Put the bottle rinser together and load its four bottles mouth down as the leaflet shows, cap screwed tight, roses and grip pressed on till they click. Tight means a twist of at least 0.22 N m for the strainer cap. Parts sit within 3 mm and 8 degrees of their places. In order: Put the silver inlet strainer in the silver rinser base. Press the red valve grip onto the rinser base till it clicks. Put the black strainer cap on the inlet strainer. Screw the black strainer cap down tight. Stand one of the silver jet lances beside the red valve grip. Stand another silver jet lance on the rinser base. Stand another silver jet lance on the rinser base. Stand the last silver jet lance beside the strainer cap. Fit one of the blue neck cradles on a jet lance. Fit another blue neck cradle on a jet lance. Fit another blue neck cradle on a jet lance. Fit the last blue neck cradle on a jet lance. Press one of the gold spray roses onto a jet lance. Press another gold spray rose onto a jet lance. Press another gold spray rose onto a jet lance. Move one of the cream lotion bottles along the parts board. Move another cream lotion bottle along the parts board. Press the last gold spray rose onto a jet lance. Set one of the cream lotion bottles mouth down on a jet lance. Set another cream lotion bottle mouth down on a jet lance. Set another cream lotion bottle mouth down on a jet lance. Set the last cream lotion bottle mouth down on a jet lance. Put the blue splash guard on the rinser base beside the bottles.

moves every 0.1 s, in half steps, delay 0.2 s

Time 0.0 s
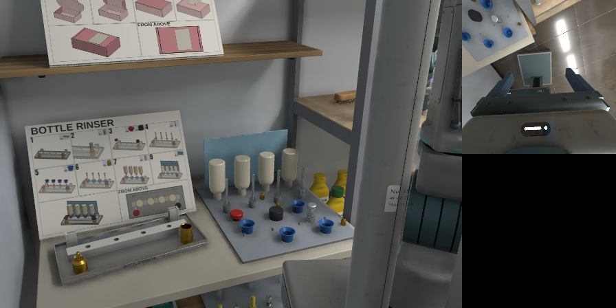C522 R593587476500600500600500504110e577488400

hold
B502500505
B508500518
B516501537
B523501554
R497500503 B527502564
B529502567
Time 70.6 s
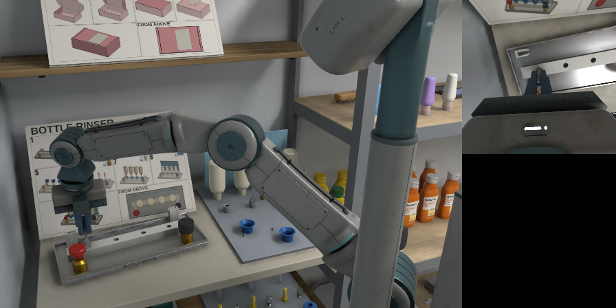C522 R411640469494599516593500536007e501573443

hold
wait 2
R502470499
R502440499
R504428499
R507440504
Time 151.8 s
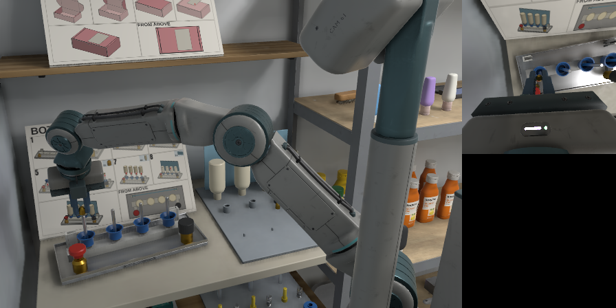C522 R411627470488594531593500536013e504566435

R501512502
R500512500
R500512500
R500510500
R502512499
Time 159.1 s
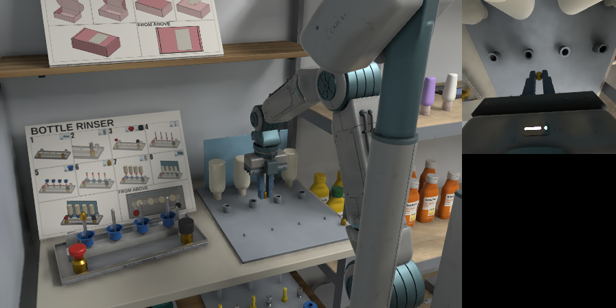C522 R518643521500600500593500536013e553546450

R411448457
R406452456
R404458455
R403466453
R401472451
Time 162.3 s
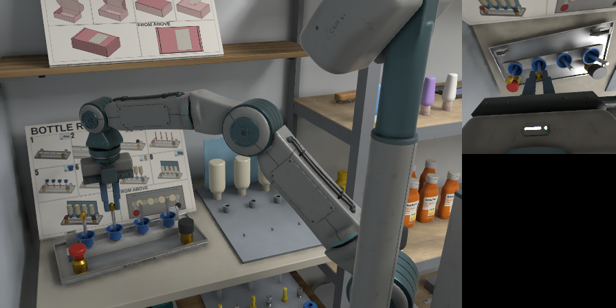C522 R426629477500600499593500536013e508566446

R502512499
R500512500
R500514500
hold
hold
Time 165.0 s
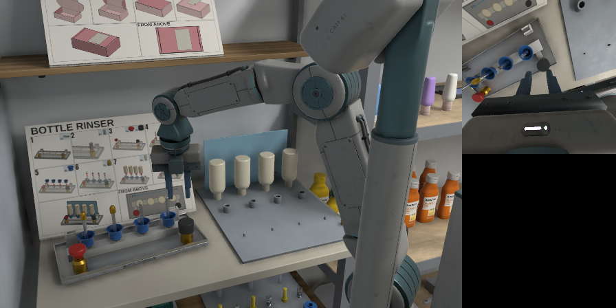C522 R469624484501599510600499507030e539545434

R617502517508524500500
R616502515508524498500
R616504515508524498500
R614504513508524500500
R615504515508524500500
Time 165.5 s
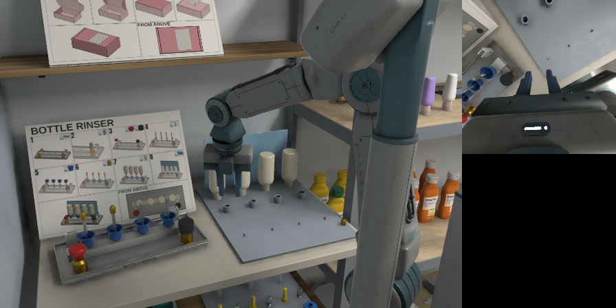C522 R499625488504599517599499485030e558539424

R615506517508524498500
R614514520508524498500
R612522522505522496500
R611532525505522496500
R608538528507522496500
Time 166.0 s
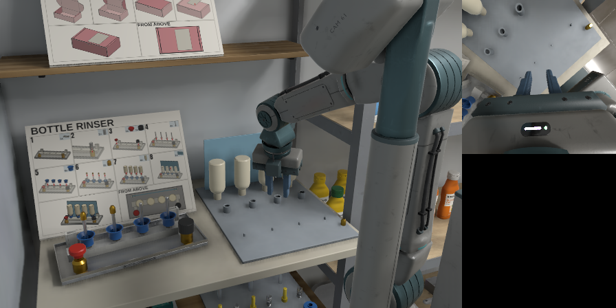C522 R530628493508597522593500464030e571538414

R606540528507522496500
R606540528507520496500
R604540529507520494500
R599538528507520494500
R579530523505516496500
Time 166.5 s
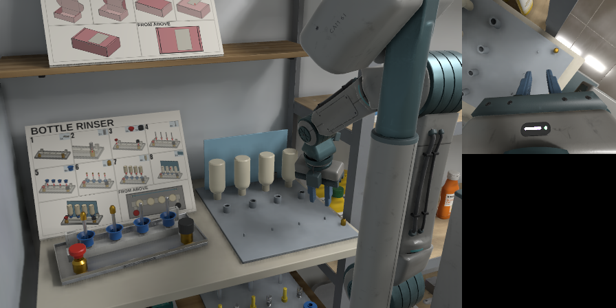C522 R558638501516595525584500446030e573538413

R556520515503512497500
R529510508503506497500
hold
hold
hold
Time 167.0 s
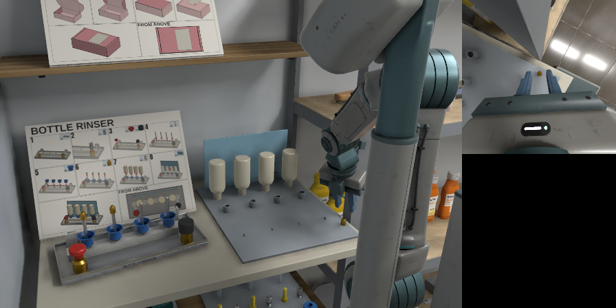C522 R573644505521594527578500437030e571538418

hold
R501516502
R502534501
R502544501
R500544500
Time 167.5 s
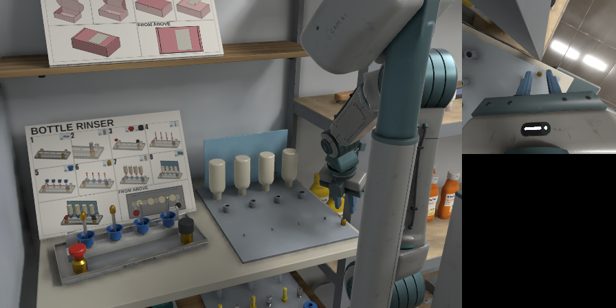C522 R573646506521594527578500438030e570538419

R500536500
R500526500
R500512500
R500504500
hold
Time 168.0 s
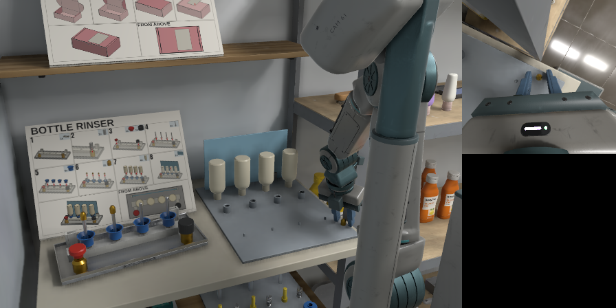C522 R574655506521594527578500437030e567539427

hold
R500500500500500500470
hold
hold
hold
hold
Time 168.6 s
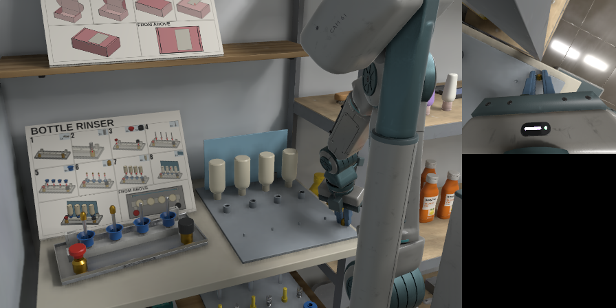C522 R574655506521594527578500437012e567539427

hold
R498482499
R491464498
R472462496
R451472495
R426474490
R407470487
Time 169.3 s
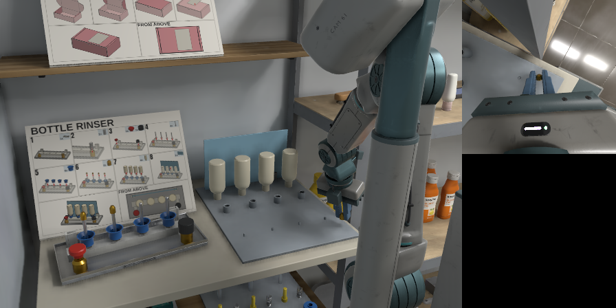C522 R571650505521594527578500437012e568538423

R398468485
R396468486
R397468488
R395470488
R394472486
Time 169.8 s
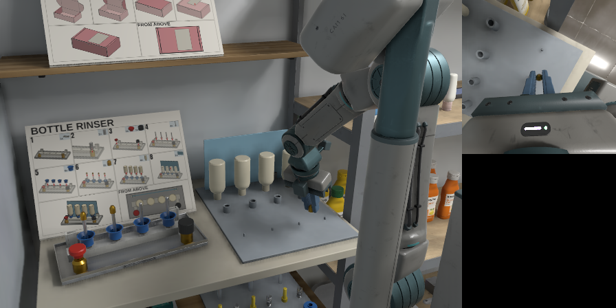C522 R548642502522594527578500437012e567538420

R394472486
R395474488
R395474488
R395474488
R395474488
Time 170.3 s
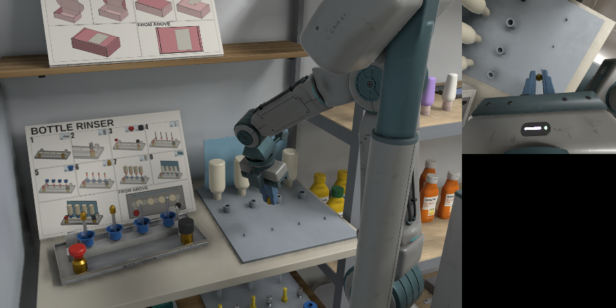C522 R520634498522594527578500437012e560539424

R395474488
R395474488
R395474488
R395476488
R399480487
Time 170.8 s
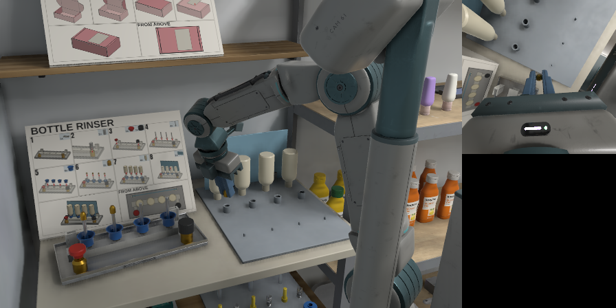C522 R492627494522594526578500437012e548542432

R401486487
R404492486
R408496484
R410498484
R414500483
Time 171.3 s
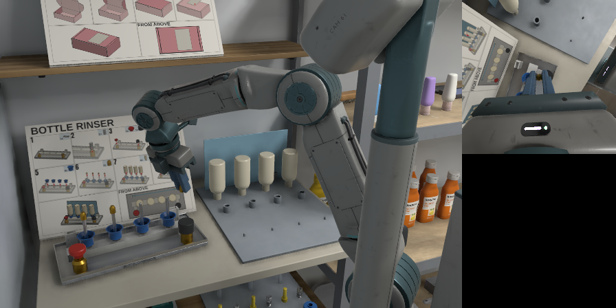C522 R466622490522594526578499437012e531549438

R425502486
R438504488
R460512493
R480520497
R496514499501500502500
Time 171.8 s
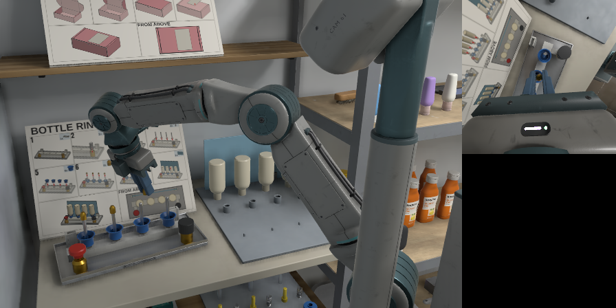C522 R445622486522594526578499437012e515559441

hold
hold
R500500500
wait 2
R500500500
R500504500
R500508500
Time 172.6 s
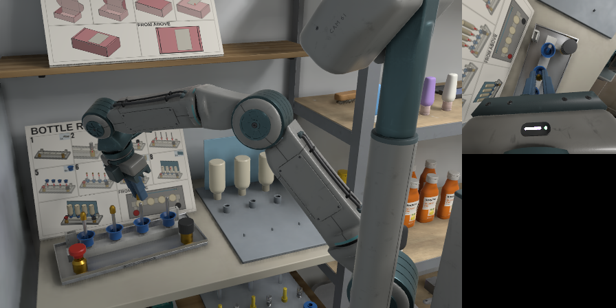C522 R442625485521594526578500437012e513561441

R501512502
R501512502
R502512501
R502512499
R500512500
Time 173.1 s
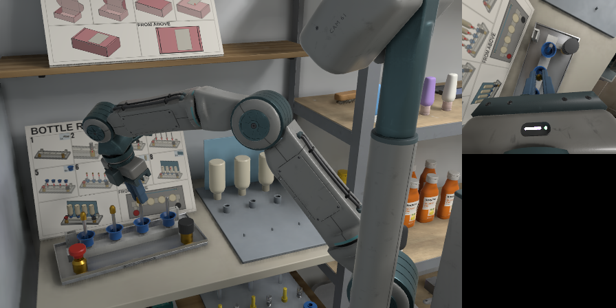C522 R442628486521594526578500437012e512561442

R500512500
R500510500
R500510500
R500514500
R500516500
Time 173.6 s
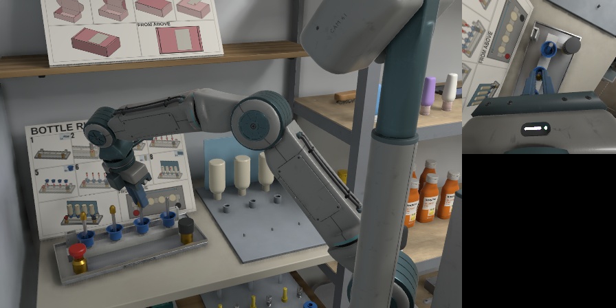C522 R442630486521594527578500437012e512561442

hold
hold
R498508501499500498517
R498502501
R500492500
hold
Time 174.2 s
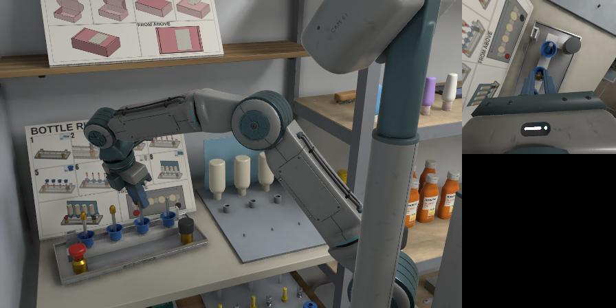C522 R442631486522594527578500437030e512562442

R500498500
hold
hold
hold
R501478502500498500534
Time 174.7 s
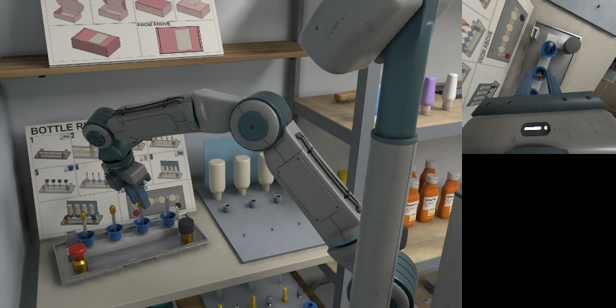C522 R442630486522594527578500437029e512562442

R503458503
R514456513500494500500
R529468527502488499500
R547472549504478499500
R564472565503470497500
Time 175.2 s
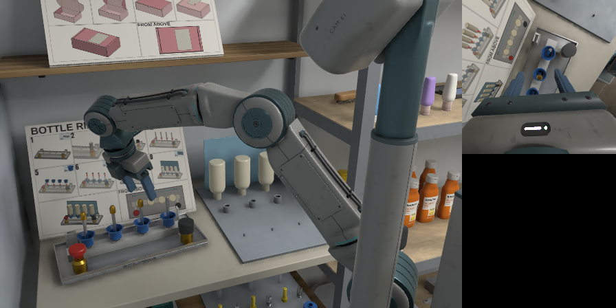C522 R444623487521594528580500440063e513560441

R575474574503466497500
R578478578506464498500
R580482577506464498500
R580486577506464498500
R581490579506464498500
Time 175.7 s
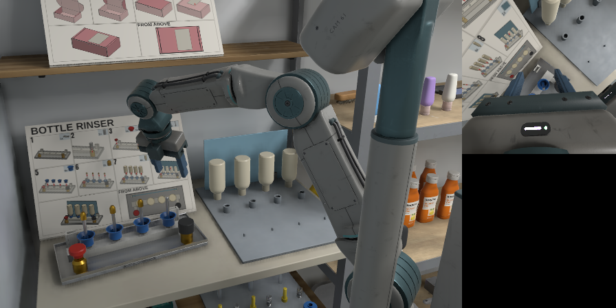C522 R461617506513592537594501465063e528551442

R583490578506464498500
R580492577506464498500
R580496577506462498500
R579504580506462500500
R579510580506464500500
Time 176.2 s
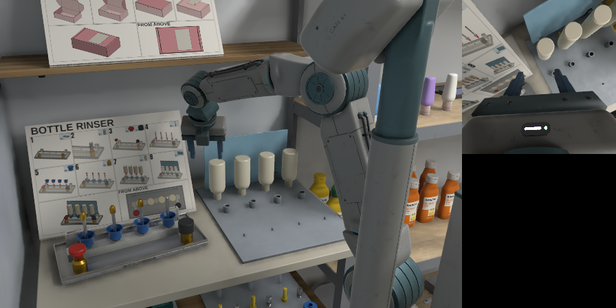C522 R482614526500590544600500498063e544545442

R574520577506464500500
R566526573506466500500
R552526558506472500500
R536518540504480501500
R518508520
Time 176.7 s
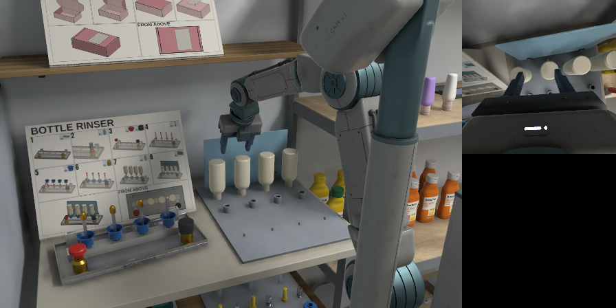C522 R501619547485588546595500530063e554545447

R509504508502496499500
hold
R499500498
hold
hold
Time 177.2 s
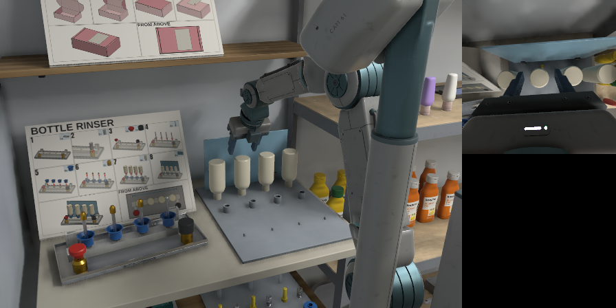C522 R504621551482587547593500537063e556545449

hold
R499516498
R499534496
R499546496
R499544498
R500534500
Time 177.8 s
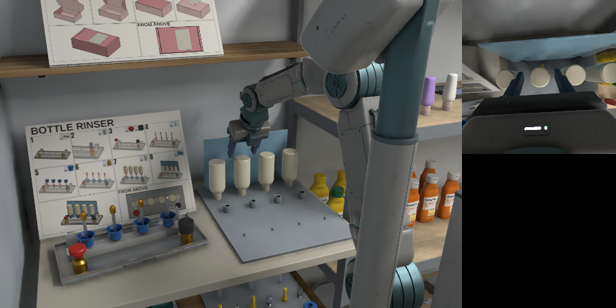C522 R504624550482587547593500537063e556546450

R500524500
R500512500
hold
hold
hold
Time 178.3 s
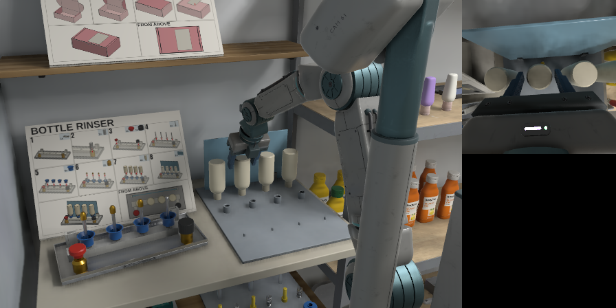C522 R504632550482587547593500537063e555547452

R500500500500500500460
R500500500500500500460
R500500500500500500460
R500500500500500500490
R500500500500500500490
R500500500500500500490
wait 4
R500480500
R500458500
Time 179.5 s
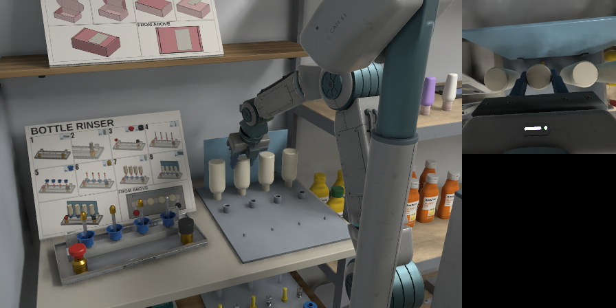C522 R504632550482587547593500537047e555547452

R501448498
R500454494
R499470482
R498488463
R496498435
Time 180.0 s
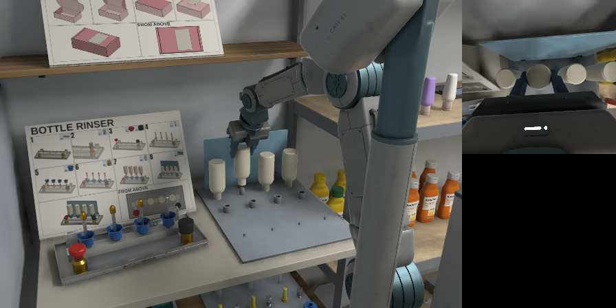C522 R504622549482587547593500537047e556545449

R491500409
R488500393
R488502393498500501500
R488508398
R487514402
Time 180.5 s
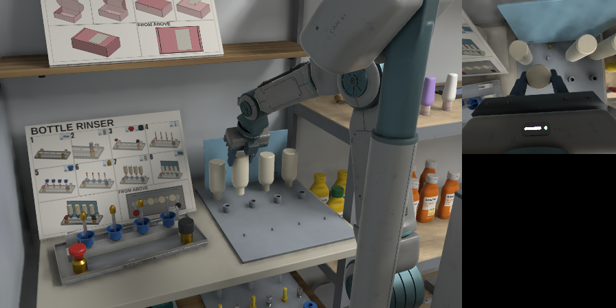C522 R502622528482586547593500537047e559541434

R484520415
R487522433
R492526457
R495528476
R498520492
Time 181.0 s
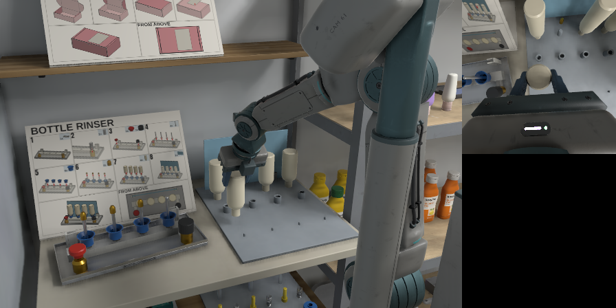C522 R499626506482587547593500536047e564538420

hold
hold
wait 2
R500502500
R500506500
R500510500
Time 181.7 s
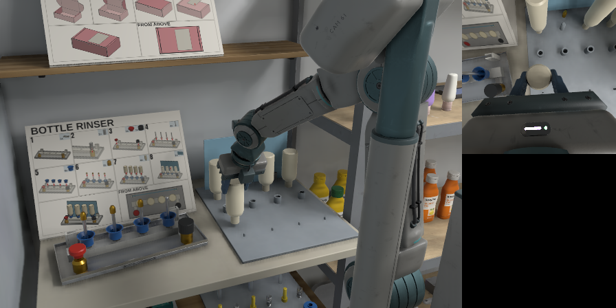C522 R499630504482587546593500536047e563538420

R500512500
R500512500
R500508500
R500504500
hold
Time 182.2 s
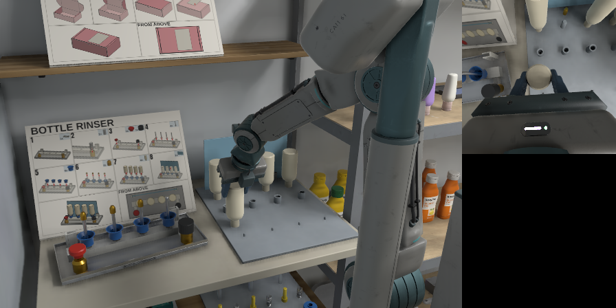C522 R499632504482587546593500536047e563538421

hold
R500502500500500500517
hold
hold
hold
hold
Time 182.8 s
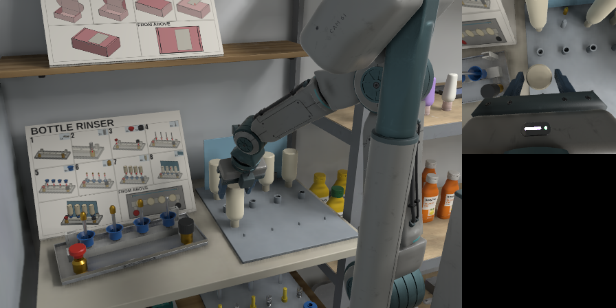C522 R499633504482587547593500537064e563538422

hold
R500474500
R501448502
R504442505
R506454515
R516462535
R527468557
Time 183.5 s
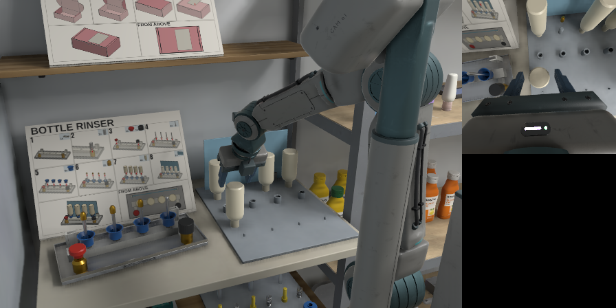C522 R499623505482587547593500537064e564538418

R534476578
R541482592
R542488598
R541496601
R543504600
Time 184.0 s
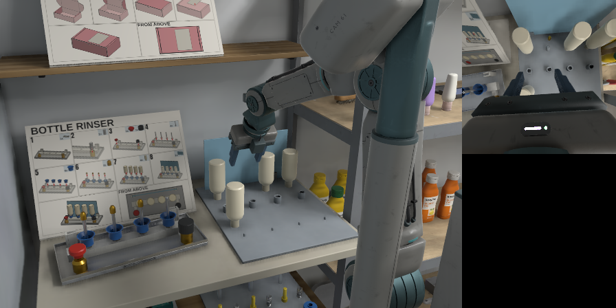C522 R507616523482587546593500537064e563539424

R545510600
R548516595
R545518587
R538516568
R528512546
